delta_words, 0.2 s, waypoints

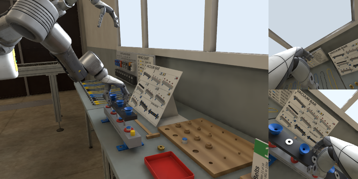R -99 291 921, 0 100 0, 93 0 36, 46, tips 14 20 134, 25 82 135, 7 82 135, -11 83 131. L -159 -91 1338, 0 100 0, -84 0 -54, 104, tips 9 10 133, 25 -112 135, 6 -113 135, -11 -113 131. Camera 415, -1 24 97, 100 5 0

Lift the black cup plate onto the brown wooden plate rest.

R right 20 up 1 away 8 cw 1 close 15t500541485i497476494m499487497r500493499 L right 0 tipaway 0
